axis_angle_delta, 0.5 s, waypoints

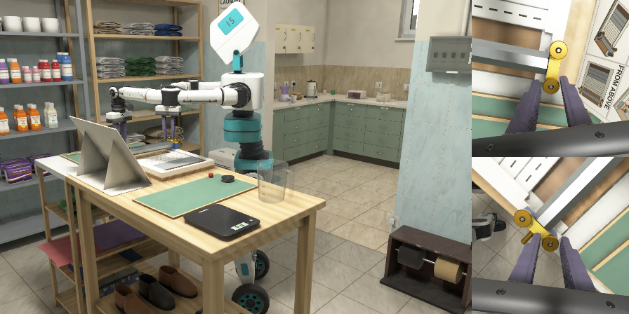R 436 29 103, 1 0 -100, 100 -9 1, 31. L 623 244 104, 0 0 -100, 37 93 0, 31. Base. Camera -92 2108 572, 8 -96 -26, -100 -8 1

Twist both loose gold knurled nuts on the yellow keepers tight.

right position: 0.1 0.0 0.0; rotation: 0.00 0.00 1.00 63.1
left position: 0.0 0.1 0.0; rotation: 0.00 0.00 1.00 61.0
base: 0.0 0.0 0.0
